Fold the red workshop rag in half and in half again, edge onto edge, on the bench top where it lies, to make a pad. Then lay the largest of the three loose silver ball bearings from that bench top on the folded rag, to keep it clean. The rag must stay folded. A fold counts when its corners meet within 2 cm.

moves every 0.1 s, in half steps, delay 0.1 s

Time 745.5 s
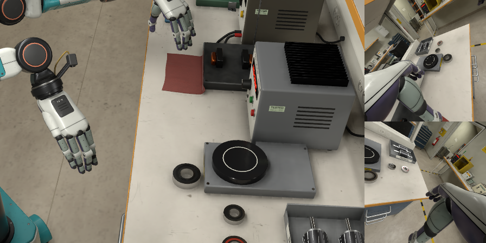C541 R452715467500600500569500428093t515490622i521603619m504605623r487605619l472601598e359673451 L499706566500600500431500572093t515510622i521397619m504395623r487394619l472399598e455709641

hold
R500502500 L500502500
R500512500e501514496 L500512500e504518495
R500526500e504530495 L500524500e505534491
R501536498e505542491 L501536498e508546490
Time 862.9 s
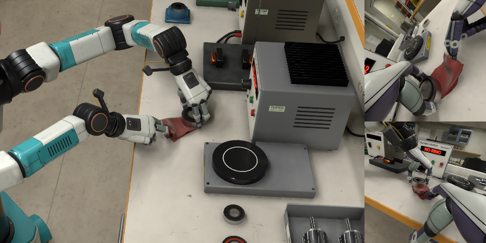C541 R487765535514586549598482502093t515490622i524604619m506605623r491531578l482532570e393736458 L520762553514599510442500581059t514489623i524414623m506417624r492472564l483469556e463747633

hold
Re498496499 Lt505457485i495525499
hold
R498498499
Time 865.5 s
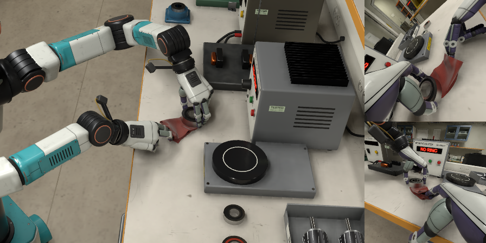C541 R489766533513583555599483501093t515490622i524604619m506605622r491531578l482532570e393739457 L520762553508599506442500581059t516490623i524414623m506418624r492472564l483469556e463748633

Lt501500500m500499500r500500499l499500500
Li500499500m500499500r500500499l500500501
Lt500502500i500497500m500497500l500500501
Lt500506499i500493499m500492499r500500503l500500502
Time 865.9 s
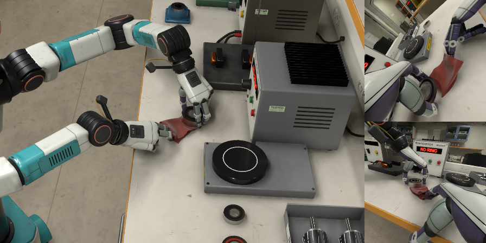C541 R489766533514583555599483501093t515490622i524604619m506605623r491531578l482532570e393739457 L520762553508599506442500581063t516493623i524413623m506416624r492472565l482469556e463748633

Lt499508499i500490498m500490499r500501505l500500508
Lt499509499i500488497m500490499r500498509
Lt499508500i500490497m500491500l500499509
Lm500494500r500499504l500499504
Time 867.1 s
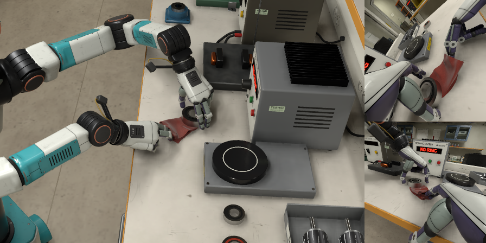C541 R489766532514583555599483501093t515490622i524604619m506605623r491531578l482532570e393739457 L520761553508599506441500581090t515505622i524400620m506400623r491469578l482468570e463747633

L491454507
L469466520
L442486529501500503500
Rm498498500 L416504528502500505500e487554516
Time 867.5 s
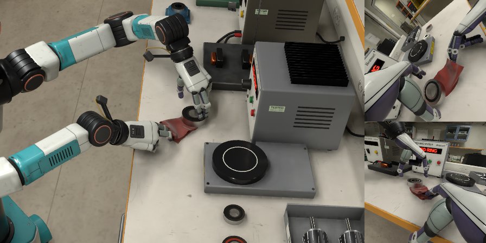C541 R489766532514583555599483501093t515490622i524604619m507605623r491531578l482532570e393738457 L517753555509599506442500581090t515505622i524400620m506400623r491469578l482468570e463746633

L400514519502500507500e483556515
L399524510502498507500e482548514
L412526500502498505500e486536508
L442528488502500505500
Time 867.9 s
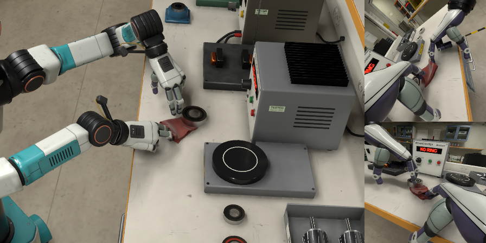C541 R489766532514583555599483501093t515490622i524604619m506605623r491531578l482532570e393739457 L498756559505600507441497581090t515505622i524400620m506400623r491469578l482468570e460758636

L473524481
R500502500 L498520478
L511516476
Rm499498501 L514510480
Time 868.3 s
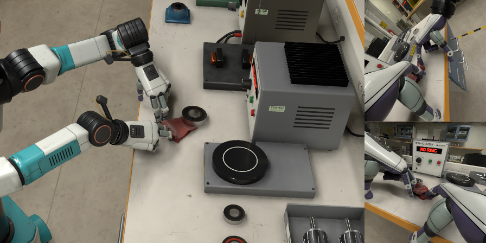C541 R489766533514583555599483501093t515490622i524604619m506605623r491531578l482532570e393738457 L490761556503600508441495581090t515505622i524400620m506400623r491469578l482468570e459760637

L511504483
L506500490500500500500
hold
hold
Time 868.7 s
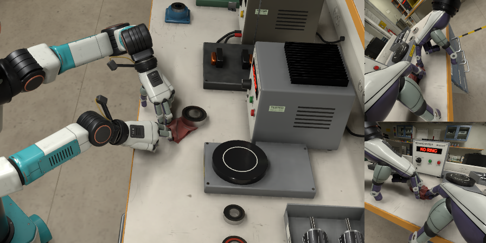C541 R489766532514583555599483501093t515490622i524604619m506605623r491531578l482532570e393738457 L492763552503600508441495581090t515505622i524400620m506400623r491469578l482468570e460757636

L503494499
L508490497
L511494494
L511502494
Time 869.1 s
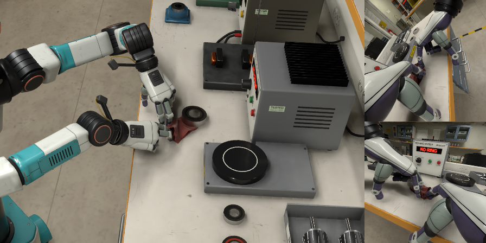C541 R489766532514583555599483501093t515490622i524604619m506605623r491531578l482532570e393738457 L493762552503600508441495581090t515505622i524400620m506400623r491469578l482468570e461755636

L508510497
L503512499
L500508500
L497504501
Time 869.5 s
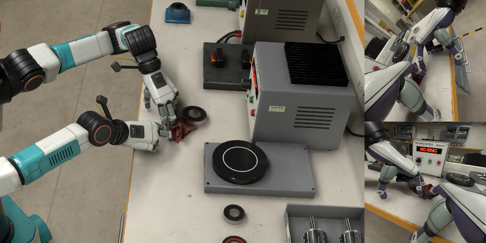C541 R489766532514583555599483501093t515490622i524604619m506605623r491531578l482532570e393738457 L495763551503600508441495581090t515505622i524400620m506400623r491469578l482468570e461755636

L496502505
L493502508
L489502511
L487500510
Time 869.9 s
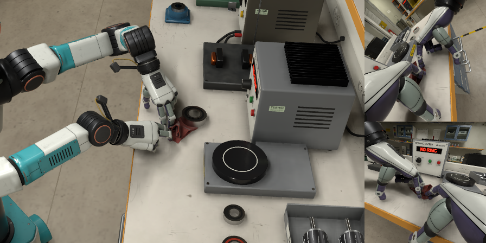C541 R489766532514583555599483501093t515490622i524604619m506605623r491531578l482532570e393738457 L494764552503600508441496581091t515505622i524400620m506399623r491469578l482468570e460757636

L490500509
L493500506
hold
Lm500502500
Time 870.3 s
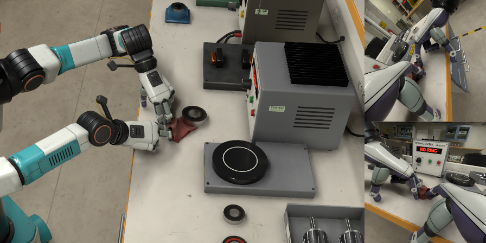C541 R489766532514583555599483501093t515490622i524604619m506605623r491531578l482532570e393738457 L492764554503600508441495581090t515505622i524400620m506399623r491469578l482468570e459759636

L499498502
hold
Lm501500500
Rm498499500 Lm500499500
hold
L504494501
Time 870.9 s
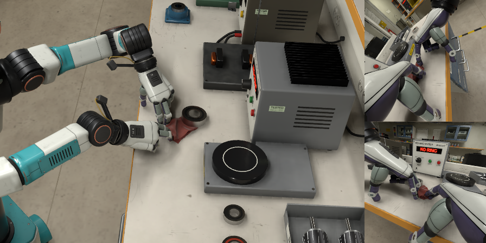C541 R489766532514583555599483501093t515490622i524604619m506605623r491531578l482532570e393738457 L492764554503600508441495581090t515505622i524400620m507400623r491469578l482468570e459759636

L508488501
L513490499
L514498497
L510508497
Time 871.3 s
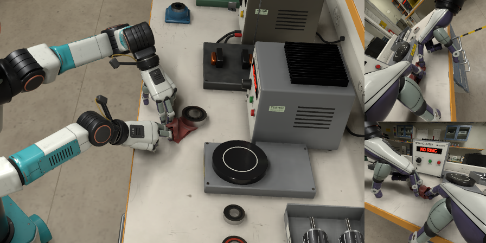C541 R489766533514583555599483501093t515490622i524604619m506605623r491531578l482532570e393738457 L494762554503600508441495581090t515505622i524400620m506400623r491469578l482468570e460758636

Rm499498500 L504512500
L500510500
L497504501
L494502504
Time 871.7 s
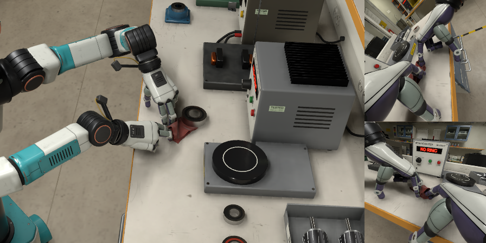C541 R489766533513583555599483501093t515490622i524604619m506605622r491531578l482532570e393738457 L495764554503600508441495581090t515505622i524400620m506400623r491469578l482468570e460758636

Rm499498501 L493502508
L490502509
L488502508m500502500
L488502508
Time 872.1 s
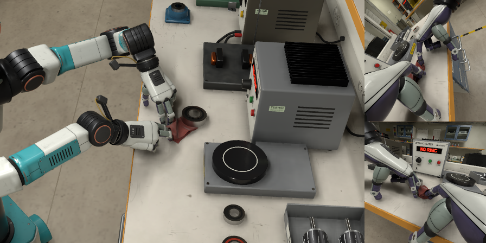C541 R489766532513583555599483501093t515490622i524604619m506605623r491531578l482532570e393738457 L493764555503600508441496581091t515505622i524400620m506398622r491469578l482468570e459760637

L491502507m501504501
hold
Lm501505501
Lm500506501
Lm500507501
Rm498498501
R498498499 Lm500507501
R498492499 L499502502m500507501
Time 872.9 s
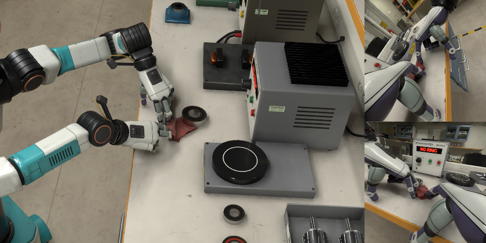C541 R489766532514583555599483501093t515490622i524604619m507605623r491531578l482532570e393738457 L492764556503600507441496581091t515505622i524400620m507398623r491469578l482468570e458762637

R493492502 Lm500507501
R489496506 Lm500506501
R488498508m501501499
R491498507
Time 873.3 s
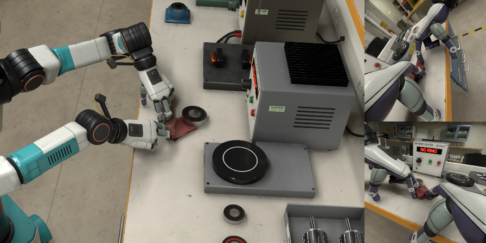C541 R488765533513583555599484501093t515490622i524604619m505603624r491531578l482532570e392738456 L492764556503600507441496581089t515505622i524400620m506401623r491469578l482468570e458762637

hold
Rm501501500 Lm500503501
R500500500
hold
Lm500502500
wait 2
R504500500 Lm500501500
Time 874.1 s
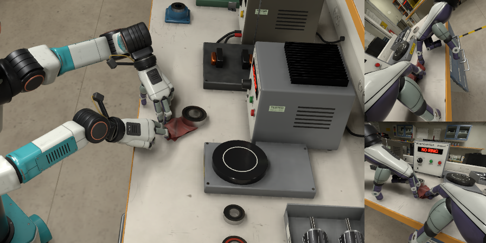C541 R487765534513583555599484501093t515490622i524604619m506605623r491531578l482532570e392737456 L492764556504600507441496581089t515505622i524400620m506401623r491469578l482468570e458762637

R507502498
R507504498
R503504499
R500504500 Lm500501500
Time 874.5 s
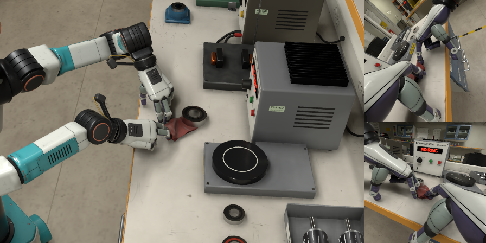C541 R488766533513583555599484501093t515490622i524604619m506605623r491531578l482532570e392738456 L492764556503600507441496581089t515505622i524400620m506401623r491469578l482468570e458762637

R500504500
Lm499500500
R503502499 Lm500500501
R503502497
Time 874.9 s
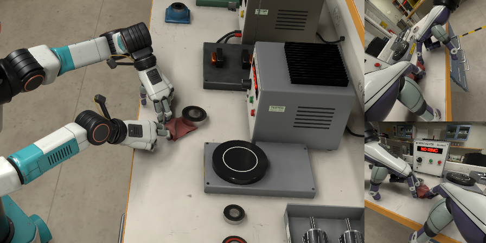C541 R488766533513583555599483501093t515490622i524604619m507606623r491531578l482532570e392738456 L492764556503600507441496581090t515505622i524400620m506401623r491469578l482468570e458762637

R506500496m499499500
R506500496m498499500
R505500498 Lm500499500
R505500498
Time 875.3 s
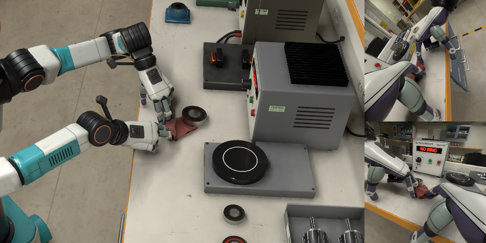C541 R489766532513583555599483501093t515490622i524604619m507605623r491531578l482532570e392739457 L492764556503600507441496581090t515505622i524400620m506401623r491469578l482468570e458762637

R505502498
hold
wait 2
R500498500
R500496500
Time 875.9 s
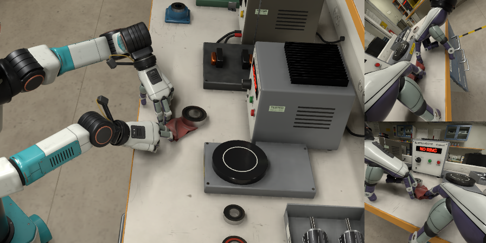C541 R490766532513583555599483501093t515490622i524604619m507605623r491531578l482532570e393739457 L492764556503600507441496581090t515505622i524400620m506400623r491469578l482468570e458762637

R500494500 L500502500m500499499
R497494501
R495494502 L499498502
R494496504m501500500 L497494503m500499500
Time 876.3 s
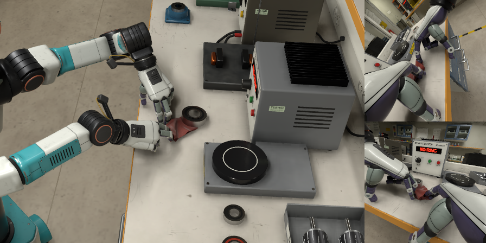C541 R490765532513583555599484501093t515490622i524604619m505605623r491531578l482532570e393738457 L492764556503600508441496581090t515505622i524400620m506400622r491469578l482468570e458762637

R494498504 L496492505
R493498506 L493490506
L492492510m500501501
L492494510
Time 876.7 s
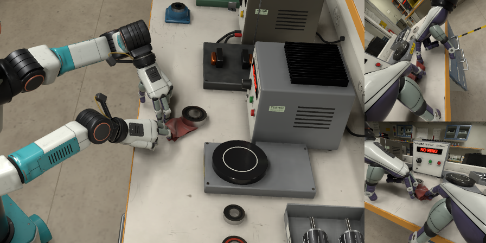C541 R489765533513583555599484501093t515490622i524604619m506605623r491531578l482532570e392738457 L491762558503600508441495581090t515505622i524400620m506399622r491469578l482468570e459762637

L493498506
hold
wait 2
R499496502
R501494503
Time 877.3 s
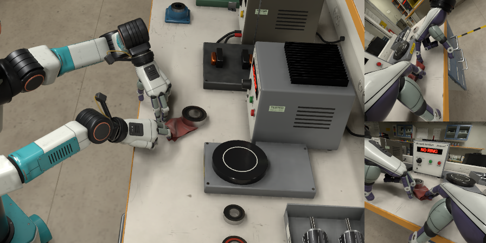C541 R489765533513583555599484501093t515490622i524604619m506605623r491531578l482532570e392738457 L490762559503600508441495581090t515505622i524400620m506400623r491469578l482468570e458763637

R501490503
R499490504
R499492504
R499496504
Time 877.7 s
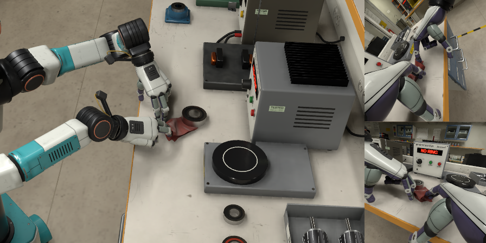C541 R489763534513583555599484501093t515490622i524604619m506605623r491531578l482532570e393737457 L490762559503600508441495581090t515505622i524400620m506400623r491469578l482468570e458763637

R499498504
hold
hold
hold
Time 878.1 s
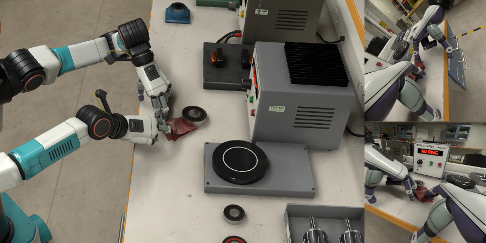C541 R489763534513583555599484501093t515490622i524604619m506605623r491531578l482532570e393736458 L490762559503600508441495581090t515505622i524400620m506400623r491469578l482468570e458763637

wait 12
R497498503
R496500505
R495502502
R496504500
R496504499
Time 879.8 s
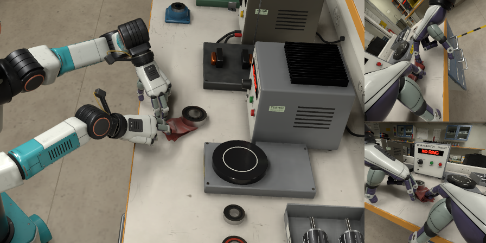C541 R488763535513583555599484501093t515490622i524604619m506605623r491531578l482532570e393736457 L490762559503600508441495581090t515505622i524400620m506400623r491469578l482468570e458763637

R495502496
R493500495
R493500495
R493498495
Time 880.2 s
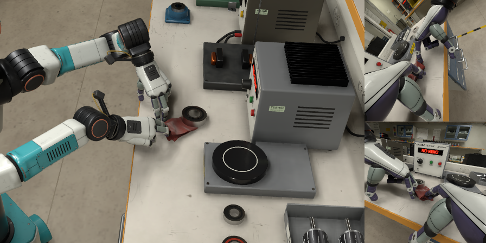C541 R487764534513583555599484501093t515490622i524604619m506605623r491531578l482532570e392737456 L490762559503600508441495581090t515505622i524400620m506400623r491469578l482468570e458763637

R492498493
R490498492
R488498491
R490496492
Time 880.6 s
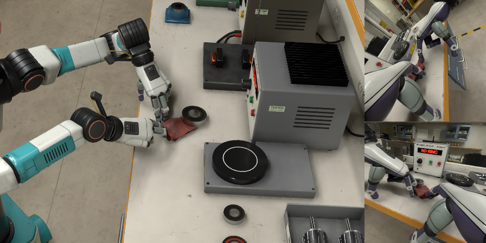C541 R485764533513583555599484501093t515490622i524604619m506605623r491531578l482532570e391737455 L490762559503600508441495581090t515505622i524400620m506400623r491469578l482468570e458763637

R492496493
hold
R498498499
hold
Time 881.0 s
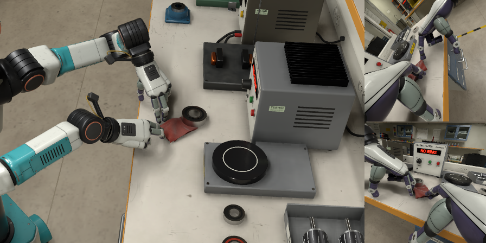C541 R484764531513583555599484501093t515490622i524604619m506605623r491531578l482532570e389736453 L490762559503600508441495581090t515505622i524400620m506400623r491469578l482468570e458763637

hold
R500502506
R499504513
R498506516
R499506515
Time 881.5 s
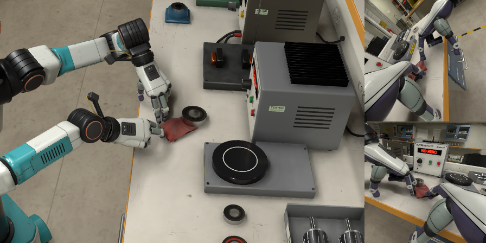C541 R484764533513583555599484501093t515490622i524604619m506605623r491531578l482532570e390737454 L490762559503600508441495581090t515505622i524400620m506400623r491469578l482468570e458763637

R502504511
R503500510
R504498506
R505496504
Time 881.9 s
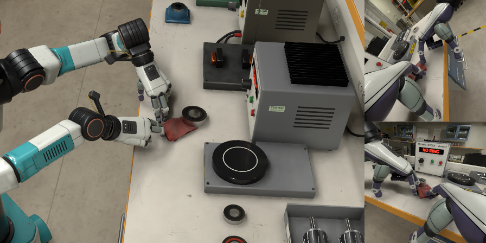C541 R484765535513583555599484501093t515490622i524604619m506605623r491531578l482532570e391737455 L490762559503600508441495581090t515505622i524400620m506400623r491469578l482468570e458763637

R505496504
R505494504
R503492503
R501492503
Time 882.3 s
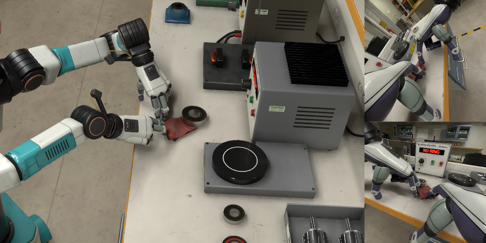C541 R486764536513583555599484501093t515490622i524604619m506605623r491531578l482532570e392736456 L490762559503600508441495581090t515505622i524400620m506400623r491469578l482468570e458763637

R502494501
R502496501
hold
hold
